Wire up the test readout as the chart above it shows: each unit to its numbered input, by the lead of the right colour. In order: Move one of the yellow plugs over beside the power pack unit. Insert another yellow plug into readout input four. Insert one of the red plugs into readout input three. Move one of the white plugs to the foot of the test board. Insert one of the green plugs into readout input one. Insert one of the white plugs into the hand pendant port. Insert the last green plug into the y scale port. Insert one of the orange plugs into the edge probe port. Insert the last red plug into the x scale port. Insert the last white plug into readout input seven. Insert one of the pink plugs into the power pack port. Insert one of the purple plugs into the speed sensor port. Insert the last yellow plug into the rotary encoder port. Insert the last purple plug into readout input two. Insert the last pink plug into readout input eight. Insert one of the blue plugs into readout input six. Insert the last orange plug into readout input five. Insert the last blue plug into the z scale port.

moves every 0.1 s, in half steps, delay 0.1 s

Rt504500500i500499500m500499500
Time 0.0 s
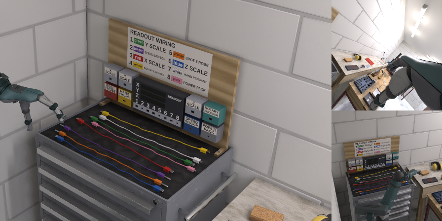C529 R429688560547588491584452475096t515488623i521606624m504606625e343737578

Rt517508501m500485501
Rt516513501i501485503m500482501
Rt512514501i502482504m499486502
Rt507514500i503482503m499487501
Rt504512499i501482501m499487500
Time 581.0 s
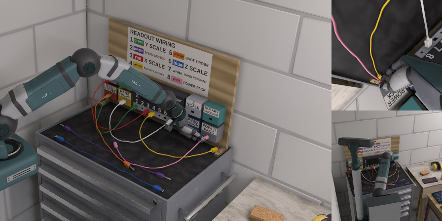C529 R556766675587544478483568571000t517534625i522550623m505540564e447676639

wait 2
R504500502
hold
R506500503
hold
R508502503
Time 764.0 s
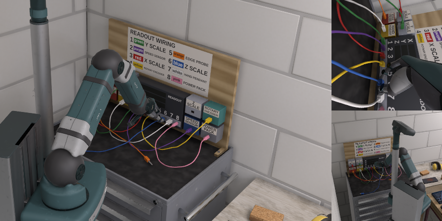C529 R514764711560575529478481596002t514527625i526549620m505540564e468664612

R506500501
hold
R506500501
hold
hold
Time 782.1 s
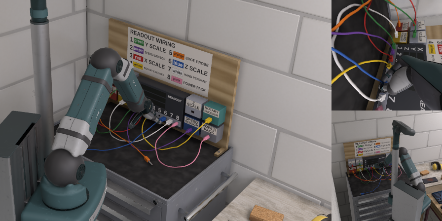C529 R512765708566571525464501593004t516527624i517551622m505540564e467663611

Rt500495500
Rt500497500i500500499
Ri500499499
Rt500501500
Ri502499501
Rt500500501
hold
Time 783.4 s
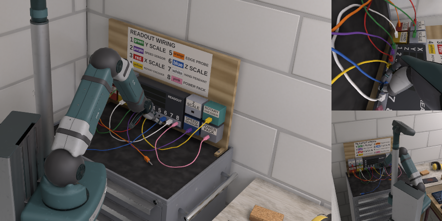C529 R512765707566571525464501593000t515531625i521546620m505540564e467663611

R500500500500500500500
R500500500
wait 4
R502500502
R503500504
R503500504t500504498
R505498505t499507498i499497498
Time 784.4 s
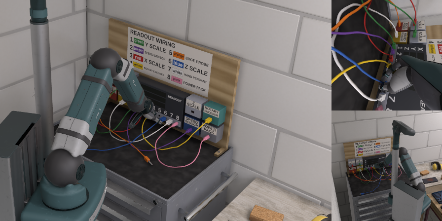C529 R512766708566571524464501593000t515531625i521545619m505540564e467663611

R507498507t499509497i499496497
R507500507t499511497i499495496
R507500509t499513496i500494496
R507498511t500515496
R509498511t501514497i501494497
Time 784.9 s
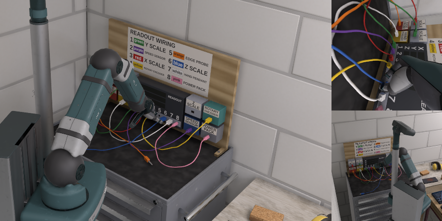C529 R513766708566571524464501593000t514531625i519543617m505540564e467664612

R509498511
R510498513
R510498513
hold
Rt502509498i500505504
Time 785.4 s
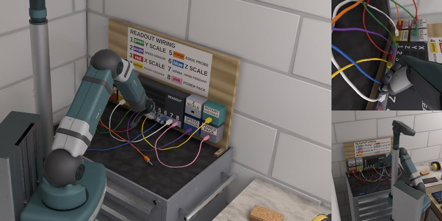C529 R514766709566571524465501594000t514529625i519540615m505540564e468664612

Rt503513496i500506504
Rt503517496i500508505
Rt503519495i501509505
Rt502519495i501510505
Rt501519495i502510505
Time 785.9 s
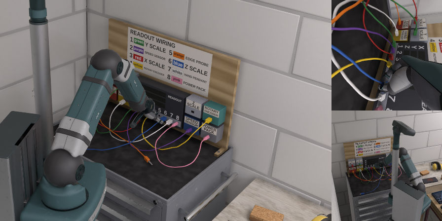C529 R514766709566571524465501594000t516531625i520543617m505540564e468664612

R507498511
R505498509
R503498508
R501496506
R501496504
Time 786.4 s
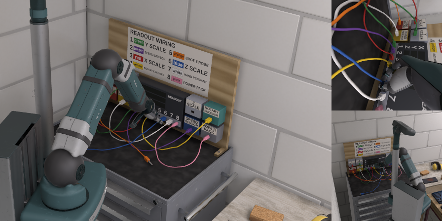C529 R513766708566571524465501594000t516534625i521547619m505540564e467664612

R500496504
hold
Rt498498499i499492497
Rt497495499
Rt496494499
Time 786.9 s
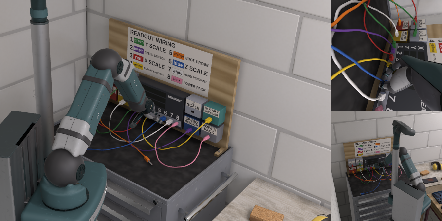C529 R513766709566571524464501593000t515531625i521544619m505540564e467664612

R502498500500500500500t496491499i499492495
Rt498486500i499493495
Rt501482500
Rt502493500i500498498
Rt502502500i500502500
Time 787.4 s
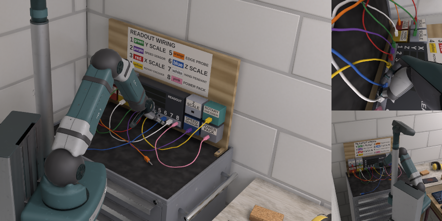C529 R513766709566571524464501593012t514513624i520539615m505540564e467664612

Rt501507500i501505502
Ri501508504
Ri501507504
Ri501502502
Rt500501500i500499501
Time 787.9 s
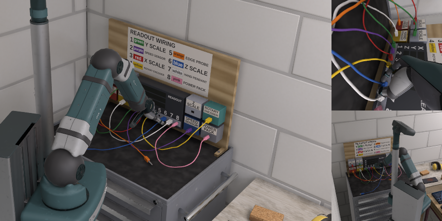C529 R513765709566571524464501593008t515520624i521545618m505540564e467664612

Ri499497500
Ri499496499
Ri499496498
hold
R498498498i500499498
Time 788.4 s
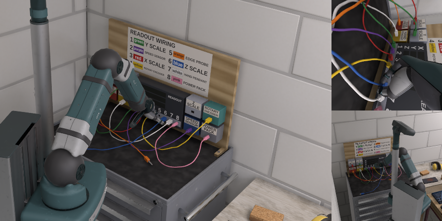C529 R513766709566571524464501593005t515520624i519541618m505540564e467664612

R495498495i501502499
R493498495i501505500
R493498495i501504501
R494498497i500501501
R496500498500500500500i500499501
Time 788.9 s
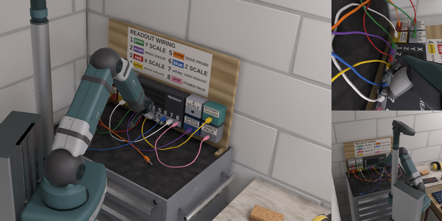C529 R512765708566571525464501593007t515520624i520545617m505540564e467663611

Ri500498500
R500500500
Ri500499500
hold
R498492498
R493480493
R486466482500500502500
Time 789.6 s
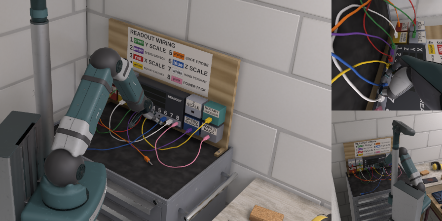C529 R511764708566571525464501593006t515520624i520543618m505540564e466661610

R481458471499502506500
R480456463498508514500
R485462458497516522500
R491470459499520526500
R495476463499524528500
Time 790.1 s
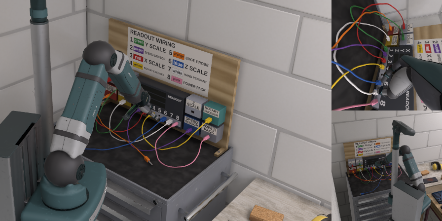C529 R506753697557580518474497596006t515520624i520543618m505540564e462652600

R498482468497524528500
R500488470499524526500
R500494470499526526500
R499496472501526526500
R499498474501526524500
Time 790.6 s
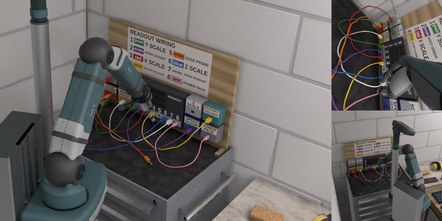C529 R505751689537593506498494600006t515520624i520543618m505540564e461648594

R501500474503526525500
R501502474503528525500
R501506474503528523500
R503506476503528523500
R503506476503528523500
